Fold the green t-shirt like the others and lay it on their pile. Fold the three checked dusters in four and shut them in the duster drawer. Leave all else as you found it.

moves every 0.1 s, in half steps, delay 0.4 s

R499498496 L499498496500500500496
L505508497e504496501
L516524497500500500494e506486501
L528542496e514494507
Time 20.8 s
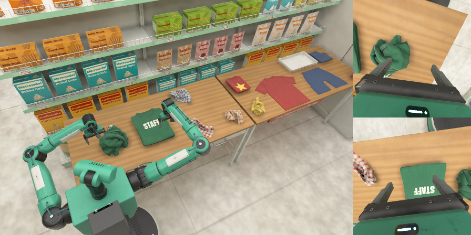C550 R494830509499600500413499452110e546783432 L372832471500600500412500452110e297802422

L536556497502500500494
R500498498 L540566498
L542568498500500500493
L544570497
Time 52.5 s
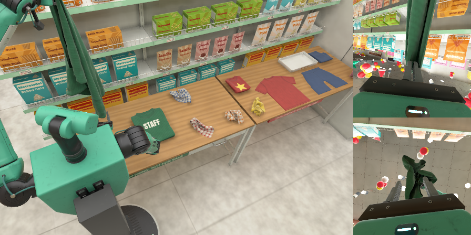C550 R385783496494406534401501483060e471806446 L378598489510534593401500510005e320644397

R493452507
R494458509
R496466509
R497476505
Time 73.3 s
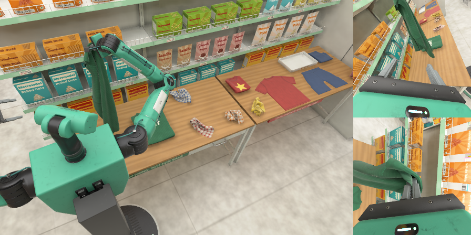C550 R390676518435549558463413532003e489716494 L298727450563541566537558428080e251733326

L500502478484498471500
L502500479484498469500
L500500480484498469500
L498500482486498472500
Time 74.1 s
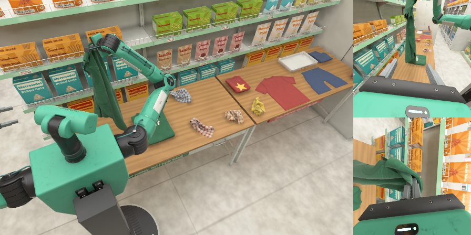C550 R390676518435549558463413532003e489716494 L297728441576524560558516420080e253733317

hold
hold
hold
hold
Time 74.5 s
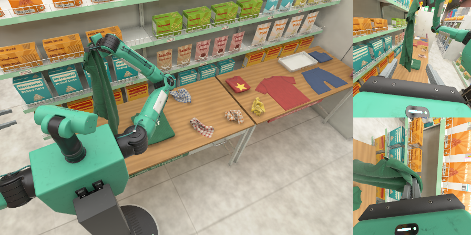C550 R390676518435549558463413532003e489716494 L296729439578518560560501420080e253733314

L502498500
hold
L504498499
hold
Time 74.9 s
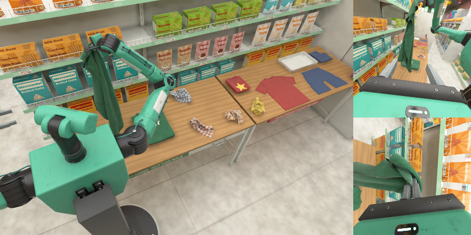C550 R390676518435549558463413532003e489716494 L297729438579517559560500420080e253733314

hold
hold
hold
hold
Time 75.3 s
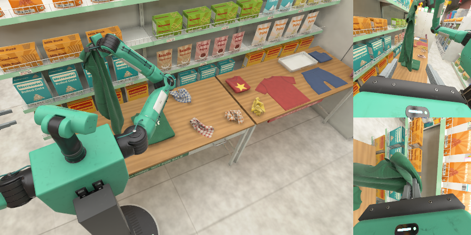C550 R390676518435549558463413532003e489716494 L296729439579517559560500420080e253734314

hold
hold
hold
hold
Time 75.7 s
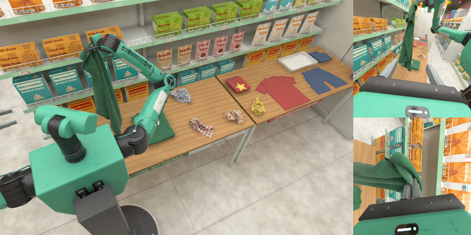C550 R390676518435549558463413532003e489716494 L297729439579517559560500420080e253734314

hold
hold
hold
hold
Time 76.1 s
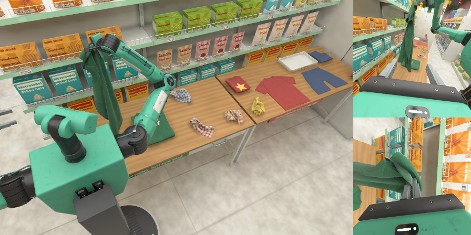C550 R390676518435549558463413532003e489716494 L297729439579517559560500420080e253734314

hold
hold
hold
hold
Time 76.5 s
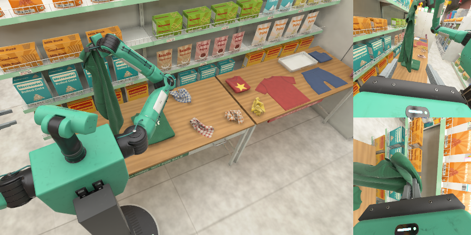C550 R390676518435549558463413532003e489716494 L297729439579517559560500420080e253734314

hold
hold
hold
hold
